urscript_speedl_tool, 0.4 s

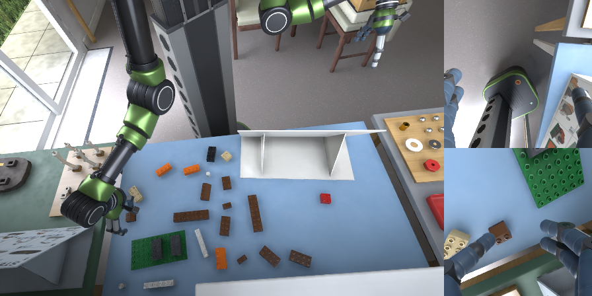R -405 781 200, -8 98 -17, -20 -19 -96, 53, tips 0 -36 145, 12 34 146, -12 34 146. L 463 611 737, 0 100 0, 4 0 -100, 126, tips 0 75 145, 12 -74 147, -12 -74 147. Base. Camera 863, -9 86 51, 99 10 0

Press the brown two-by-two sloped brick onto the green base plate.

speedl(in_tool([-0.052, -0.041, 0.031, 0.19, 0.11, -0.58]), a=5) # right
rq_move(146) # right
set_thumb([0.000, 0.000, 0.000]) # right
set_index([0.000, 0.000, 0.000]) # right
set_middle([0.000, 0.000, 0.000]) # right
speedl(in_tool([0.000, 0.000, 0.000, 0.00, 0.00, 0.00]), a=5) # left
rq_move(0) # left
set_thumb([0.000, 0.000, 0.000]) # left
set_index([0.000, 0.000, 0.000]) # left
set_middle([0.000, 0.000, 0.000]) # left
set_base([0.000, 0.000, 0.000])
